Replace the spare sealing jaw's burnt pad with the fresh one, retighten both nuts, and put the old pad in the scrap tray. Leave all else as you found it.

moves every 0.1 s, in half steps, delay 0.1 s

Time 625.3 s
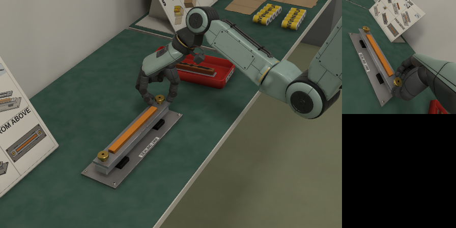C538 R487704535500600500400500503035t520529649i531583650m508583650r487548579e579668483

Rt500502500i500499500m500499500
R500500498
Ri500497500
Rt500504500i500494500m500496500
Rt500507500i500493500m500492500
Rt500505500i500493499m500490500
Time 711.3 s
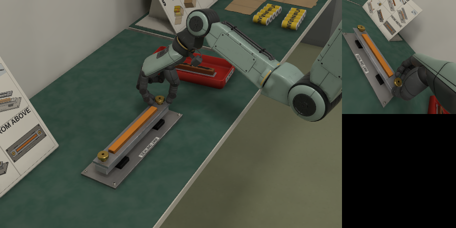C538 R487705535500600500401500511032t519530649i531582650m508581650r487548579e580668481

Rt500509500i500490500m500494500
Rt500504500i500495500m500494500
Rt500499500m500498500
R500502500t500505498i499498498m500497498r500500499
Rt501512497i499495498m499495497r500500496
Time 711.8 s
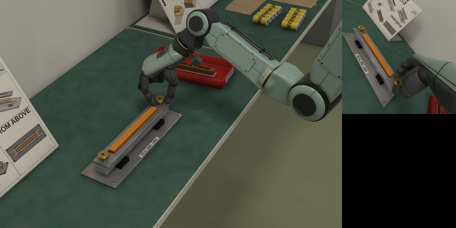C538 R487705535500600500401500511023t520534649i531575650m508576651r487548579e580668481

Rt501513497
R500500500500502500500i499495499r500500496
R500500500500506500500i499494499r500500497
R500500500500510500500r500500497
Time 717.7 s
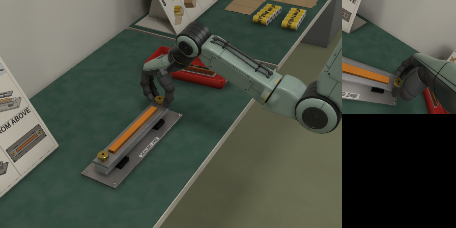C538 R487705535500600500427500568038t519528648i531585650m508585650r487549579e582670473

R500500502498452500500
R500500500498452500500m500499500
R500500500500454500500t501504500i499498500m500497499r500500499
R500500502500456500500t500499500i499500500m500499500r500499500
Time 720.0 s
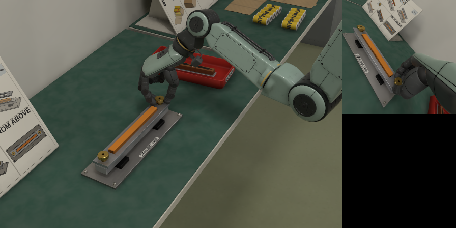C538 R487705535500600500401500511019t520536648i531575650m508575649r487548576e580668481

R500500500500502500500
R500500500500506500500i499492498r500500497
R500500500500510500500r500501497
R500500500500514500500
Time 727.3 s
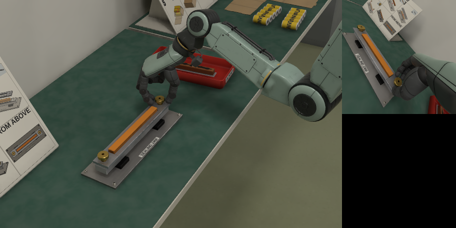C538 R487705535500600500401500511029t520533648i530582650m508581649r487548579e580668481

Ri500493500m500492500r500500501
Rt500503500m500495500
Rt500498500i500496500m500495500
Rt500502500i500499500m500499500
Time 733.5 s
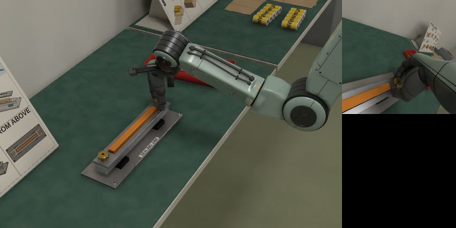C538 R487705535500600500483500599039t520526649i531583650m508584650r487549576e573668473

R500498500500492500500t500503500
R500498500500484500500t500503500i500501500m501500500
R502500500500474500500m500501500
R502500500500466500500
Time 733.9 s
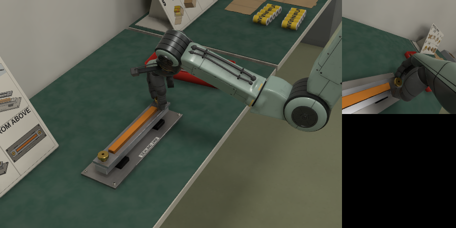C538 R486705535500600500474500597036t520528649i531583650m508583650r487549580e576669472

R502500500500460500500m500501500
R500498500500456502500t500499500i500501500
R500500500500452502500
R500500500500452500500
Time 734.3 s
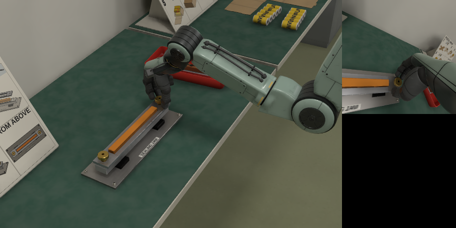C538 R487705535500600500445500583037t520528649i531584650m508584650r487549580e581670472

R500500502500454500500
R502500502498454502500
R502500502498452502500
R502500500500452500500t500501500i500499500
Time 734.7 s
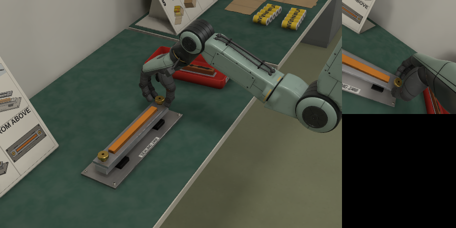C538 R487705535500600500419500558038t520527649i531585650m508584650r487549580e583670475

R500500500500452500500
R500500502498456500500i501500500m500499500
R500500502498462500500t500504499i500498499m500497499r500500499
R500502500500468500500t500501500i500499500m500499500r500499500
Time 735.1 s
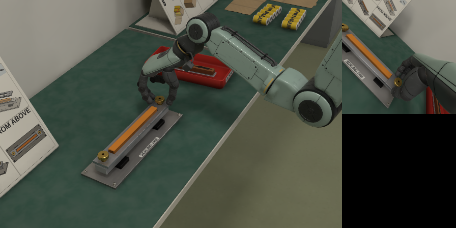C538 R487705535500600500404500526037t520528649i531584650m508584650r487549580e581669479

R500500500500478502500r500499500
R500500498498486500500r500500501
hold
R500498500500498500500
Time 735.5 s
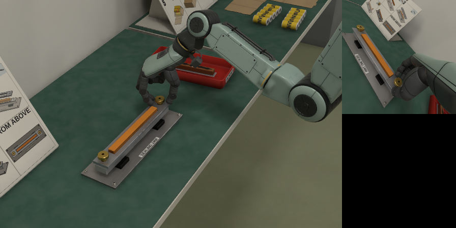C538 R487705535500600500401500511035t520529648i531583650m508583650r487548580e580668481

hold
hold
Rt500501500m500499500
R500500502t500505499i500498499m500497499r500500498
R500502502t500502500i500498500m500497500r500500499
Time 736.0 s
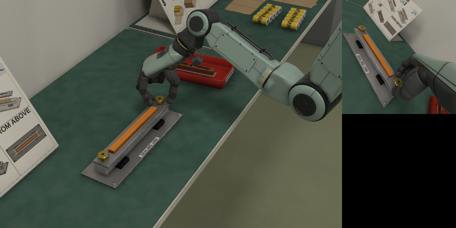C538 R487705535500600500401500510033t520530648i531583650m508582650r487548580e580668481

Rt500504500i500495500m500495500
R500500500t500506501i500492501r500500501
Rt500508500i500491500m500495500
Rt500501500i500495500m500495500
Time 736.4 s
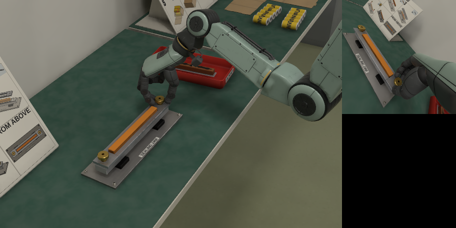C538 R487705535500600500401500511022t520535649i531576650m508577650r487548580e580668481

Rt500498500i500500499m500495500
Rt500507498i499496499m500498499r500500499
Rt501515496i499493498m499497498r500500496
Rt501518495i499492498m499496497
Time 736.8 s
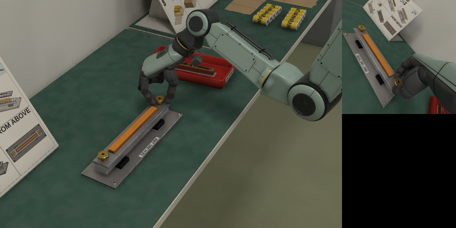C538 R487705535500600500401500510021t519535649i531574650m508575650r487548579e580668481

Rt502515496i499494498r500500496
R498500500500502500500t502513497r500500497
R498500500500506500500i499493498r500500497
R498500500500508500500t502514496r500500497
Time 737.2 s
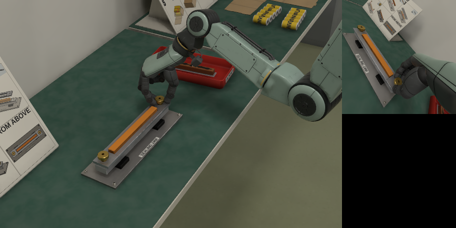C538 R487705535500600500401500512020t519536649i531574650m508575649r487548574e580668481

R500500502500512500500t502516496i498492498m500495498r500501497
R500500500500516500500t503518495m500494498r500501497
R500500500502520500500t503519495i498491498r500501497
R500500500502522500500i498491497m500493498r500501497
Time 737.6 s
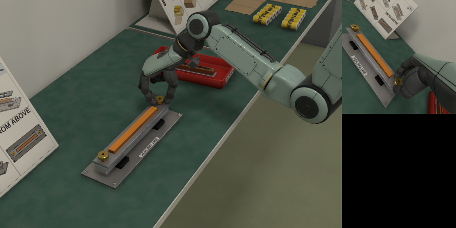C538 R487705535500600500403500524019t518537648i531574650m508575649r487549570e581669479

R498500502500526500500
R498500502500528500500
R500500502500526500500t505518494m500493497r500502499
R500500502500526500500
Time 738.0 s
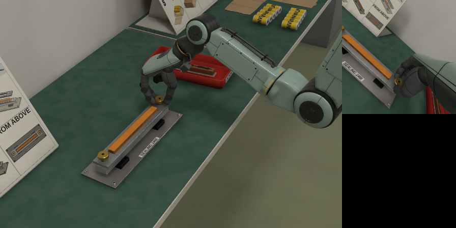C538 R487705534500600499409500542019t516537648i531573650m508575649r487551568e582670476

R500500502502528500500t507518495
R500500500502528500500
R502500500500528500500
R500500502500528500500
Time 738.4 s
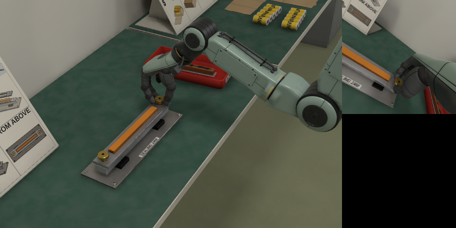C538 R487705534500600500420500560018t516537648i531573650m508576649r487552567e583670474

R500500502500528498500t508518495
R500500500500524498500
R500500502500518500500
R500500502500512500500
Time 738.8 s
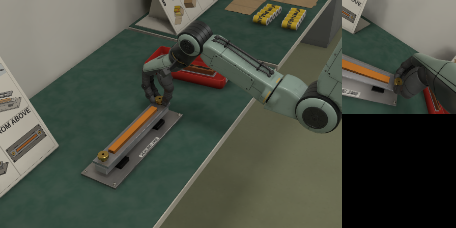C538 R487705535500600500432500573018t517537648i531573650m508575649r487552567e582670473

R502500500500510500500
R502500500500510500500t509518495
R500500500500508500500
R500500500500508500500
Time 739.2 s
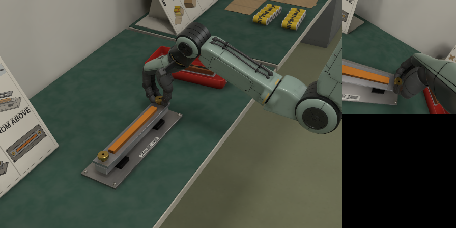C538 R487705535500600500437500578018t518537648i531573650m508575649r487552567e582670473

R500500500500510500500
R500500500500510498500
R500500502500510498500
R500500502500510500500
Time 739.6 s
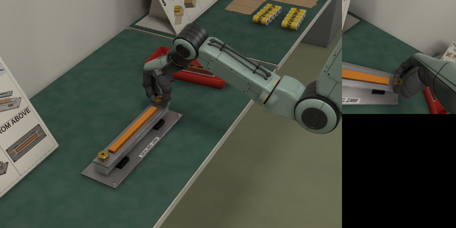C538 R487705535500600500442500582018t519537648i531573650m508575649r487552567e581670472

R500500500500510500500
R500500500500514500500
R500500502500520500500
R500500500500524500500
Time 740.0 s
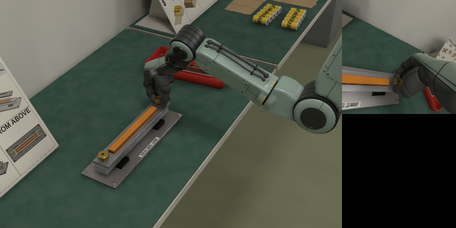C538 R487705535500600500451500587018t519537648i531573650m508575649r487552567e579670472

R500500500500528500500
R500500500500528500500
R500502500500526498500
R500500500500522498500
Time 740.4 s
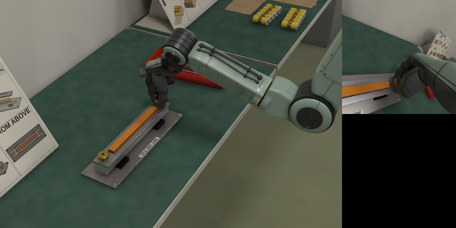C538 R487705535500600500470500595018t519537648i531574650m508575649r487552567e576669472

R500500500500518500500
R500500500500514500500
R500500500500510500500
hold
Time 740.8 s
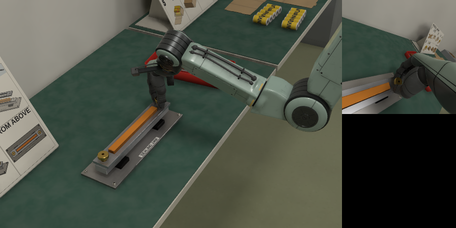C538 R487705535500600500480500598018t519537648i531574650m508575649r487552567e574668472

R500500500500504498500
hold
R500500500500504500500
hold
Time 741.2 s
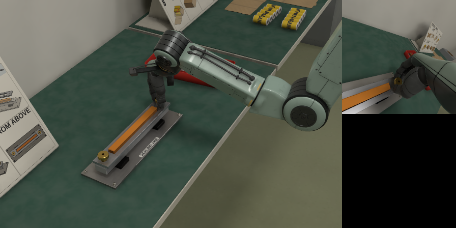C538 R487705535500600500482500598018t519537648i531574650m508575649r487552567e573668473

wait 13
Rt505511497i499494498m500495498
Rt501502500i500499500m500499500
Rt500499500i500501500m500501500
hold
Rt501499500i500501500m500501500
Ri500501500m500501500
Rt501496500i500504500m500504500
Rt501493500i499509500m500507500r500498505
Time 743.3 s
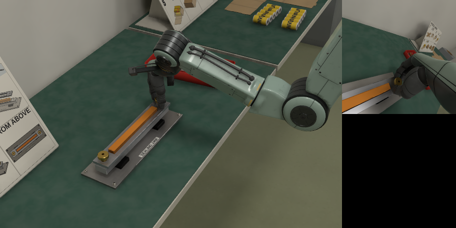C538 R487705535500600500483500599024t519534649i531577650m508578650r487552567e573668473

Rt501492500i499507500r500499506
Rt500494500m500502500r500499506
Rr500499506
Rt500500499r500498505
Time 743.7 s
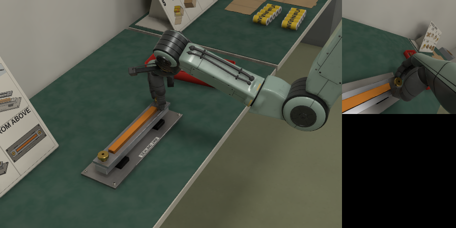C538 R487705535500600500483500599038t520527649i530583650m508583650r487550575e573668473

R502500500500498500500t500502500r500498505
R502500500500492500500
R500500500500484500500m500501500
R500500500500474500500
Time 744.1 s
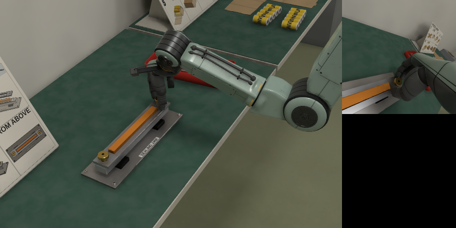C538 R487705535500600500477500597036t520528649i530584650m508583650r487548579e575669472

R500500500500466500500i501501500
R502498500500460500500t500499500m500501500
R502498502500456502500i500501500
R500500500500452502500
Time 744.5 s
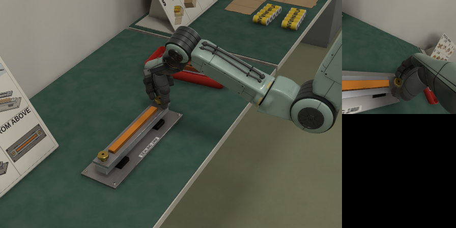C538 R487705535500600500449500586037t520528649i531584650m508584650r487548579e580670472

R500500500500452500500
R500498502500452500500
R500500500500452502500
R502500500500454502500
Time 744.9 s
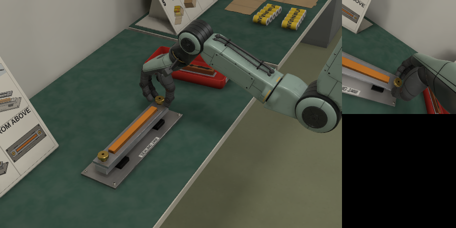C538 R487705535500600500421500561038t520528649i530585650m508584650r487548579e582670474

R502500502500454500500t500501500i500499500
R502500502498452500500
R502502502498454500500
R500502502500462502500m500499500
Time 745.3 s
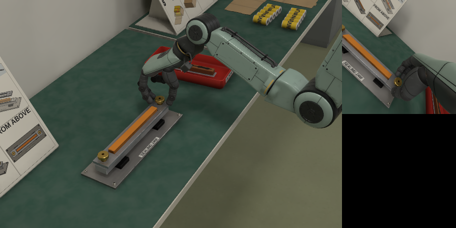C538 R487705535500600500404500529037t520528649i530584650m508584650r487548579e582669478

R500500500500470500500
R500498500498478500500
R500500498498486500500
R500502498500494500500
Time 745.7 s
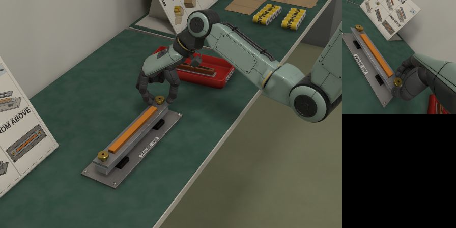C538 R487705535500600500401500512036t520528649i530584650m508584650r487548579e580668481

hold
R500498500500500500500
hold
hold
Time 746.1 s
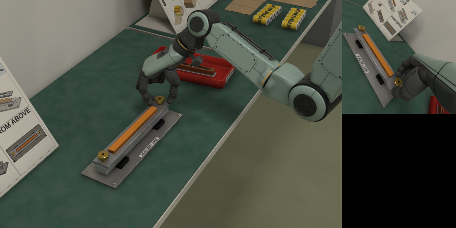C538 R487705535500600500401500511036t520528649i530584650m508584650r487548579e580668481

Rt500506499i500497499m500498499r500500499
Rt500502500i500497500m500498500r500500501
Rt500505500i500494500m500495500
Rt500506501i500493501m500493501r500500501
Rt500509500i500495500m500491500
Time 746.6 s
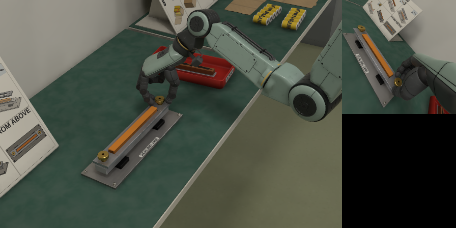C538 R487705535500600500401500511028t520533649i530579650m508580649r487548580e580668481

Rt500504500i500495500m500495500
Ri500497499m500499499
Rt500509497i499495498m500497498r500500497
Rt501516495i499492497m499493497r500500496
Rt501519494i499491497m499492497
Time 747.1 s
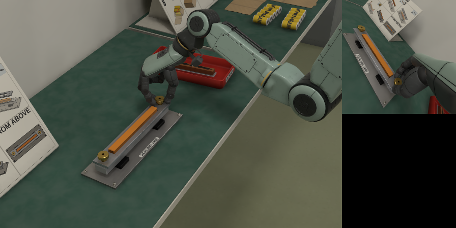C538 R487705535500600500401500511021t520536649i531575650m508576650r487548579e580668481

R500500500500504500500r500500496
R500500502500508500500
R498500502500512500500t501514496i499493498m500494498r500500497
R498500502500516500500t501512497r500501497
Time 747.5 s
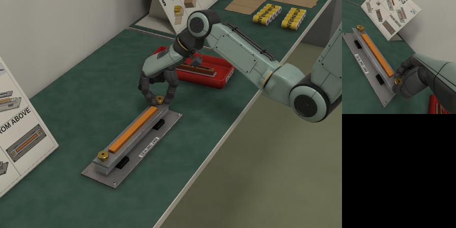C538 R487705535500600500401500515019t520537648i531574650m508575649r487548574e580669480

R500500502500520500500t501515496r500501497
R500500500500524500500t502517495i498492498m500493497r500501497
R500500500500526500500r500501497
R500500502500526500500t504517495r500501497
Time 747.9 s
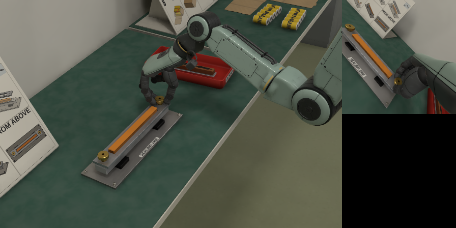C538 R487705535500600500405500531018t518537648i531574650m508575649r487549570e582670477

R498500502502526500500
R500500502502528500500t506517495r500502499
R500500502500528500500
R500500502500524500500
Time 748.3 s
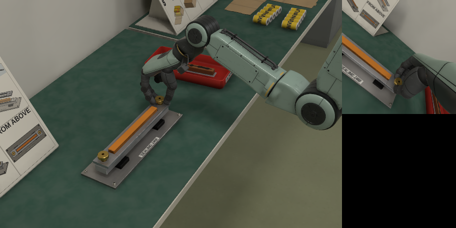C538 R487705534500600500413500549018t517537648i531573650m508576649r487551568e583670475

R500500502500518500500
R500500502500512498500t508518495
R500500502500510498500
R500500502500510500500
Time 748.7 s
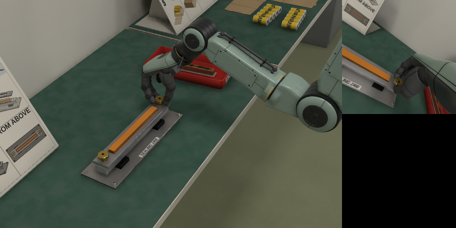C538 R487705535500600500420500559018t517537648i531573650m508575649r487552568e583670474

R500500502500510500500
R500500502500510500500
R500500502500510500500
R500500502500510500500
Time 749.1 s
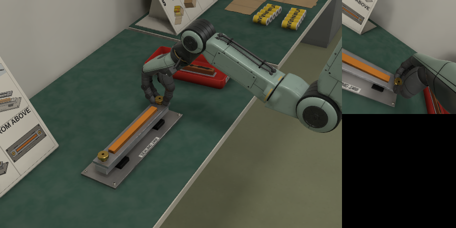C538 R487705535500600500424500565018t518537648i531573650m508575649r487552568e583670473

R500500502500510498500
R500500502500510498500t508518495i498492498
R500500502500508500500
R500500502500512500500
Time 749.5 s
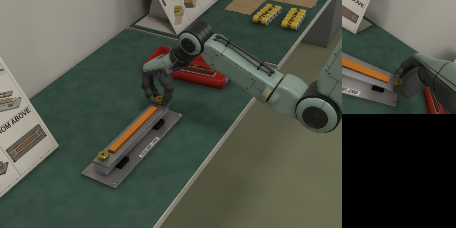C538 R487705535500600500429500570018t518537648i531573650m508575649r487552568e582670473

R500500502500520500500
R500500502500522500500
R500500502500518500500
R500500502500512498500t509519494i498492497
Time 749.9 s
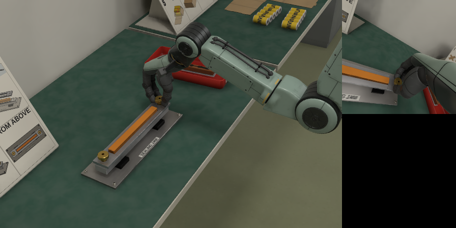C538 R487705535499600499439500579018t518537649i531573650m508575649r487552568e581670473

R500500500500510498500
R500500500500510500500
R500500502500510500500
R500500502500512498500
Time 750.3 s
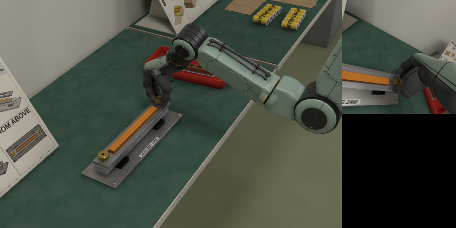C538 R487705535500600500445500583018t520537648i531574650m508575649r487552568e581670472

R500500500500520498500
R500500500500524500500
R500500502500518500500t506518495i498491497
R500500502500512500500
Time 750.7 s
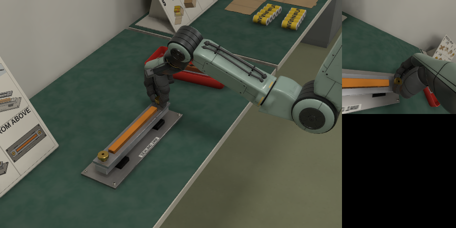C538 R487705535500600500457500590018t521537648i531574650m508575649r487552568e579670472

R500500500500510500500
R500500500500510498500
R500500500500510498500
R500500502500512500500
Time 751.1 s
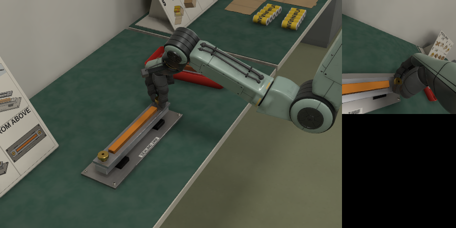C538 R487705535500600500463500593018t521537649i531574650m508575649r487552568e577669472

R500500502500516500500
R500500502500520500500
R500500502500520500500
R500500502500516500500
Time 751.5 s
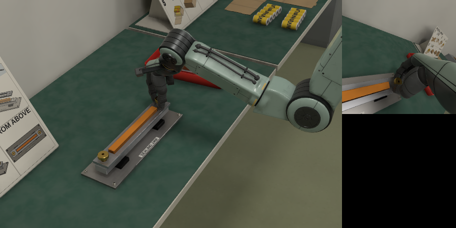C538 R487705535500600500475500597019t521537649i531574650m508575649r487552568e575669473

R500500502500512500500
R500500500500508500500
hold
R500500502500502498500
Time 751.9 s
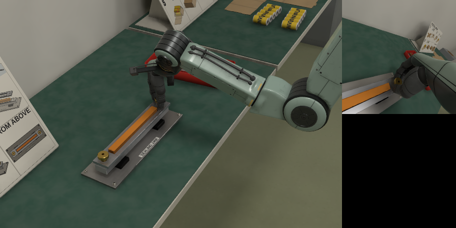C538 R487705535500600500482500598018t520537649i531574650m508575649r487552568e574668473

hold
hold
hold
hold
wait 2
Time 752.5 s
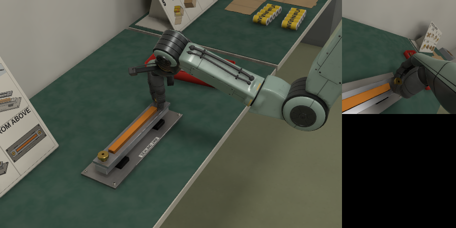C538 R487705535500600500483500598019t520536649i531574650m508575649r487552568e573668473

hold
Rt503511497i499495499m500496499
Rt500502500i500499500m500499500
Rt500499500i500501500m500501500
hold
Rt501500500i500501500m500501500
Rt501500500i500501500m500501500
Rt501497500i500505500m500504500
Rt501494499i500508500m500507500r500498505
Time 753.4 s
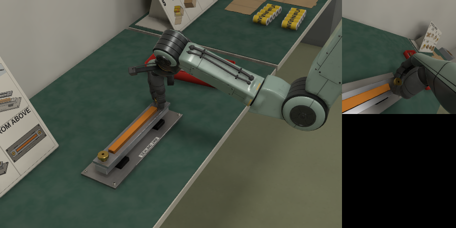C538 R487705535500600500483500599023t520534649i531576650m508577649r487552568e573668473

Rt500494499r500497508
Rt499497500r500497508
Rr500499506
Rt499501500r500500504
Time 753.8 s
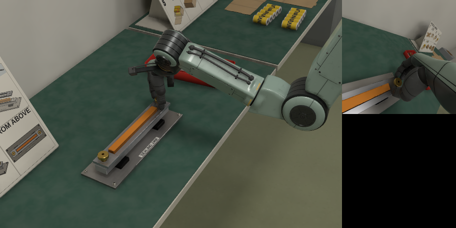C538 R487705535500600500483500599036t520528649i531583650m508583649r487549576e573668473

R500500500500498500500r500500503
R500498500500492500500
R502498500500484500500t500499500m500501500
R502500500500476502500t500499500
